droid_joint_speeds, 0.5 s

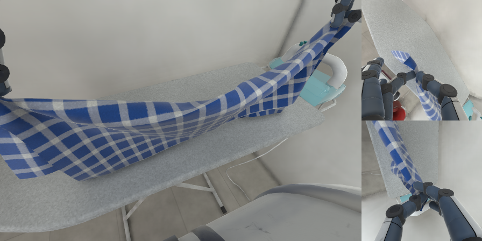R joints 161 91 92 124 -76 -110 35, 417 -441 1161, 52 0 -85, 85 0 52, 0, tips 0 1 143, 23 -6 144, 0 17 148, -23 21 145. L joints 156 34 97 129 112 93 56, 416 90 1161, 52 -1 -85, 65 -64 41, 0, tips 0 -1 143, 23 -78 145, 0 -18 146, -23 -77 145. Torso joints 127. Camera 216 -30 1262, 61 -26 -75, -38 -92 0

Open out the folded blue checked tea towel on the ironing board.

[0.06, 0.05, 0.05, -0.10, -0.08, 0.03, -0.16, 1.00, 0.000, 0.000, 0.000, 0.000, 0.000, 0.000, 0.000, 0.000, 0.000, 0.000, 0.000, 0.000, 0.09, 0.12, 0.03, 0.04, -0.05, 0.06, -0.07, 1.00, 0.000, 0.000, 0.000, 0.000, 0.000, 0.000, 0.000, 0.000, 0.000, 0.000, 0.000, 0.000, 0.000]
